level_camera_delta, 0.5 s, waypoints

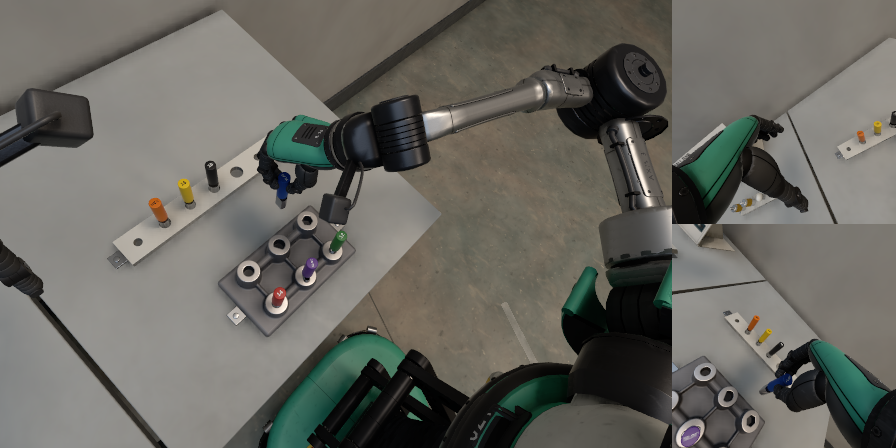R 28 500 272, -2 100 0, -88 -2 47, 9, tips 15 36 124, 23 59 125, 6 61 125, -10 43 56, -22 41 51. L -223 348 114, 0 100 0, 74 0 -67, 96, tips 15 12 123, 21 -106 124, 4 -106 125, -13 -107 122, -28 -104 102. Camera 664, 19 90 39, 98 -20 0

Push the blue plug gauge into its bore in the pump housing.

R502499466500463501492t501520492i499491497m500487495r500500500l501499501 L500500500
